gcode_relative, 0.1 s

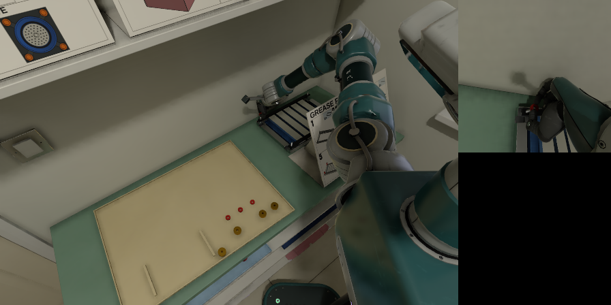R 201 -742 909, 0 -1 -100, 19 -98 1, 4, tips 18 33 106, 19 59 107, 7 44 65, -10 42 57, -22 41 52. Base. Camera 259 112 1649, 8 -65 -76, -100 -4 -7

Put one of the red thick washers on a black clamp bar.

G91 G1 X0.6 Y1.2 Z-1.3 A0.0 B0.0 C0.0 S0.0
